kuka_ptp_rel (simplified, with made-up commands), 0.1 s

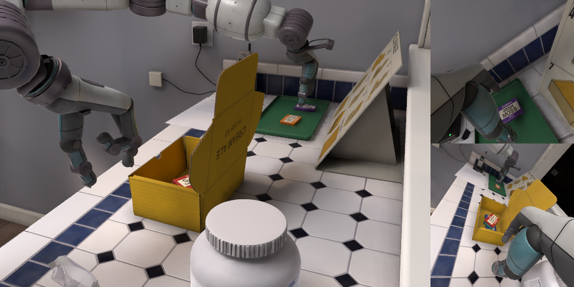R joints 96 47 -68 98 97 -63 -25, 737 -103 166, 3 8 -100, 33 94 8, 31, tips 21 22 154, 22 93 154, 9 54 93. L joints 110 49 -105 45 63 -79 96, 843 737 54, 1 0 -100, 4 -100 0, 65, tips 21 -1 153, 21 -117 156, 9 -54 93. Torso joints 488. Base. Camera 1149 -580 474, -39 82 -41, 90 43 0

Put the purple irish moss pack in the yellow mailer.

L: PTP_REL {A1 -0.20, A2 -0.12, A3 0.07, A4 -0.10, A5 0.00, A6 -0.01, A7 0.28}
L: GRIP(54.2)
L: SET_thumb({thumb_x 0.0, thumb_y -1.2, thumb_z 0.1})
L: SET_index({index_x 0.0, index_y 1.0, index_z -0.1})
